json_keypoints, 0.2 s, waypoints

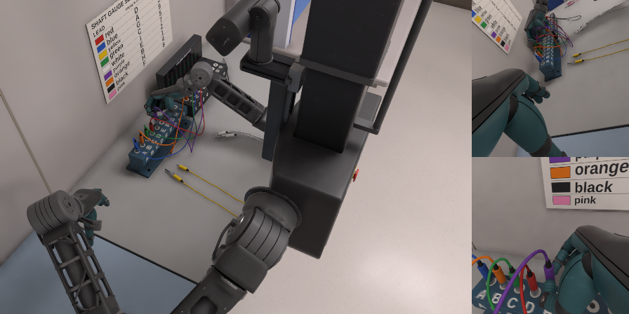R 578 -167 125, 2 63 -78, 100 1 3, 2, tips 18 34 106, 18 57 108, 6 45 63, -10 43 55. L 444 287 226, 0 0 -100, -34 94 0, 96, tips 15 12 123, 21 -106 124, 4 -106 125, -13 -107 122. Base. Camera -86 666 1148, 26 -60 -76, -90 -43 3
{"right": {"points": [575.8, -242.5, 219.0, 567.2, -167.5, 125.0, 589.3, -167.4, 125.7], "thumb": [17.9, 34.0, 106.2], "index": [18.3, 57.3, 108.3], "middle": [6.5, 44.8, 62.8], "ring": [-10.3, 43.2, 55.5]}, "left": {"points": [444.5, 286.4, 345.6, 424.5, 341.2, 225.8, 464.5, 232.3, 225.5], "thumb": [15.0, 12.0, 123.1], "index": [21.1, -105.7, 124.2], "middle": [4.0, -106.2, 125.3], "ring": [-12.5, -106.9, 121.5]}, "base": [0.0, 0.0, 0.000]}

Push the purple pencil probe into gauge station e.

{"right": {"points": [575.8, -242.5, 215.6, 568.3, -167.5, 121.7, 588.3, -167.4, 122.3], "thumb": [18.7, 40.0, 103.2], "index": [19.5, 50.3, 104.4], "middle": [6.5, 44.8, 62.7], "ring": [-10.3, 42.4, 56.2]}, "left": {"points": [444.2, 286.5, 345.5, 424.2, 341.3, 225.6, 464.2, 232.4, 225.3]}, "base": [-0.1, 0.0, 0.000]}
